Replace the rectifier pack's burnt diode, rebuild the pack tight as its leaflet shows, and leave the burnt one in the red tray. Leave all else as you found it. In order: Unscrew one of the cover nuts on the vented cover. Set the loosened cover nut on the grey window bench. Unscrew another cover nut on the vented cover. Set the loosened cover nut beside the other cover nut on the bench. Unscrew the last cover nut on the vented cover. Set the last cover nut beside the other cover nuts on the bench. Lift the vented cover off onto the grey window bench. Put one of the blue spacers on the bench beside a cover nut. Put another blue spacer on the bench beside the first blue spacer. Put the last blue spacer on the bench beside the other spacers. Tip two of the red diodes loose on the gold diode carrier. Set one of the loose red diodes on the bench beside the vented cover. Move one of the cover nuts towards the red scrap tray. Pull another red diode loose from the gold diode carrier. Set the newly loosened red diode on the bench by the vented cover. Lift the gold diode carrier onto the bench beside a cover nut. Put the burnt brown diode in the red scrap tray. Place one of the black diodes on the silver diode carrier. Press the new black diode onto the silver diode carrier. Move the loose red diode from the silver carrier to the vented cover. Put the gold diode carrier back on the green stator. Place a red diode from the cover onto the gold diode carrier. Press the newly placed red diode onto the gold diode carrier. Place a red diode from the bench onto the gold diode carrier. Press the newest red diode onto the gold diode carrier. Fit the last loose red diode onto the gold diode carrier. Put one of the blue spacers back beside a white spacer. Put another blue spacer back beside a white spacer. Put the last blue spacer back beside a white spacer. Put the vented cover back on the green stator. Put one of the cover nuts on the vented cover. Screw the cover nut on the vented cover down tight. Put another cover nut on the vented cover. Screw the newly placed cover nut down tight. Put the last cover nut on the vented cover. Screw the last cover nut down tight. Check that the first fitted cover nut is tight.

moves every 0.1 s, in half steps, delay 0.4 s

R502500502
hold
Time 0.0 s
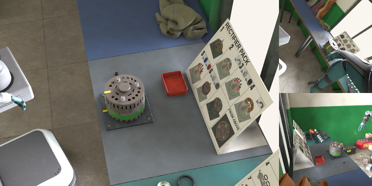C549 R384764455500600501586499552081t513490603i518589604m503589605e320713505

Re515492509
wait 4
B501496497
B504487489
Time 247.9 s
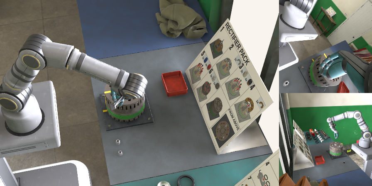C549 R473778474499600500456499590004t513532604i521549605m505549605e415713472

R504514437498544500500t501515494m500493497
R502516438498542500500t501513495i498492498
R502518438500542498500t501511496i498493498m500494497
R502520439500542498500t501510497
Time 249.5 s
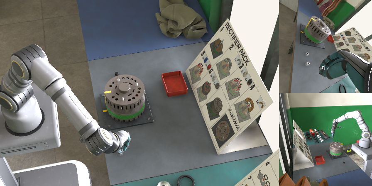C549 R476794436499600501561500579005t513531604i520550605m505549605e411714462

R500558500498518500500
R500534500500508500500t501512496i498493498
R500520500t501510497i499494498m500495498
R500514500t501509497
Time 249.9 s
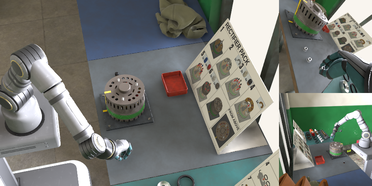C549 R476806435500600502580499560004t513532604i520549605m505548605e411714462

R502512500t500507497i499495498m500496498
R502510500t500505498i499497499m500497499
Rt500504499m500498499
hold
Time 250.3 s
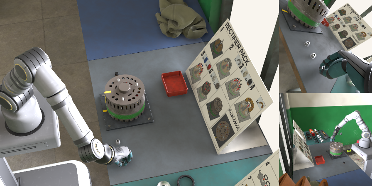C549 R476814435500600501585500553004t513533604i520549605m505548605e413716461

Rt501508498i498496499m500497499
R500502500
Rt501507498
Rt500505498i499497499m500498499
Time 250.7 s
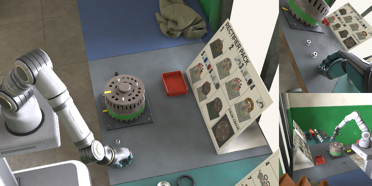C549 R476816435500600501585499553005t513531604i521549605m505548605e414716460

Rt500501500i500499500m500499500
Rt500499500i500501500m500501500
Rt500499500
Rt500498500i500502500m500503500
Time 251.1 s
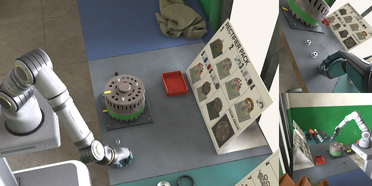C549 R476816435500600501585499553004t513532604i520549605m505548605e414716460

Rt500497500i500503500m500503500
Rt500494500i500506500m500507501
Rt500490500i500509500m500511501
Rt500490500i499509500m501511501
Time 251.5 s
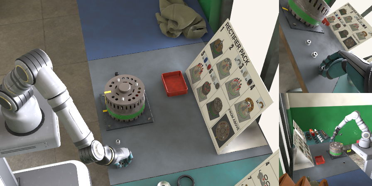C549 R476816435500600501585499553007t513530605i521550605m505549604e414716460

Rt500494500i499507499m501509501
Rt500496500m500501500
Ri500501500m500498500
Rt500500501i500498500m500497500
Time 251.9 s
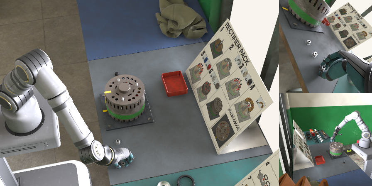C549 R476816435500600501585500553017t513525604i521556605m505554604e414716460

Rt500501500i500497500
Ri500496500
Rt501508498i500498500m500497499
Rt501515496i499495499m499493498
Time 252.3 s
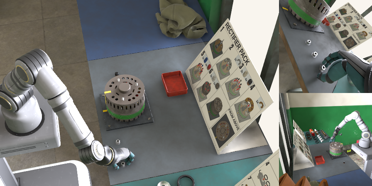C549 R476816435500600501585500553029t513519604i520562605m506560605e414716460

Rt502520494i499493498m499491497
Rt499495501i500500501m500502501
Rt499488503
Rt499485503i501503501m501507502
